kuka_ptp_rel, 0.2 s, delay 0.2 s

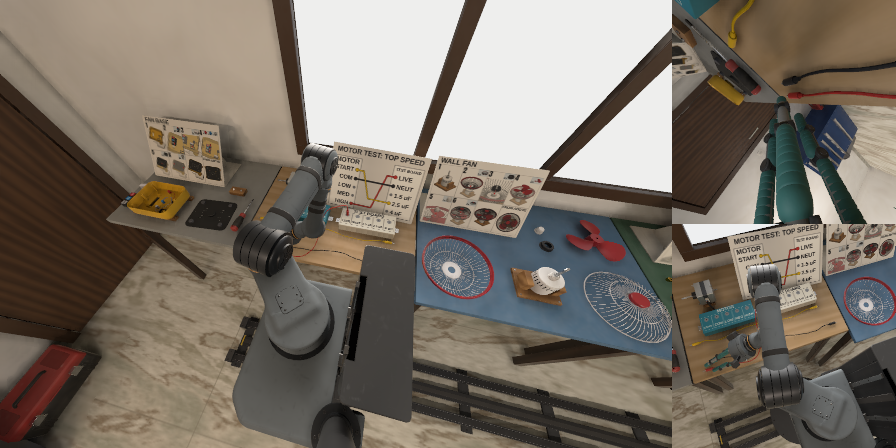R joints 46 55 78 130 80 66 -141, 378 -321 56, 84 -1 -54, -54 1 -84, 33. Torso joints 853. Base. Head -77 54. Camera -44 98 857, 13 -57 -81, -98 -22 0

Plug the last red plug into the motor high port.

PTP_REL {A1 -0.44, A2 -0.13, A3 0.97, A4 -1.01, A5 0.38, A6 0.28, A7 0.01}
